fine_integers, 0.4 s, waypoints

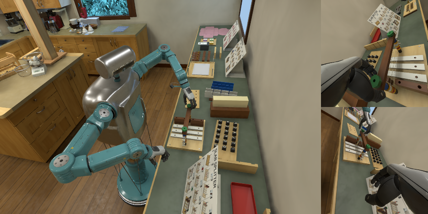R 358 -309 1075, 0 0 -100, 71 70 0, 33, tips 15 23 124, 22 70 125, 4 71 125. L 441 204 1038, -2 0 -100, -76 65 2, 50, tips 15 -14 124, 21 -79 125, 4 -79 125. Base. Camera 582 -832 1893, -25 73 -63, 96 25 -9
35771,-30940,107457,12091,28976,65,3275,1487,2284,12432,2152,7040,12507,407,7079,12513,44129,20407,103837,13082,-28364,-172,5017,1483,-1409,12443,2075,-7947,12547,441,-7905,12489,0,0,0

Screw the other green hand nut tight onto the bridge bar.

35841,-30898,107453,12114,28977,-22,3179,1467,2304,12389,2162,6956,12560,388,7075,12467,44457,20389,103963,21890,-22330,-121,5032,1495,-1345,12438,2074,-7966,12548,443,-7890,12487,8,-12,1
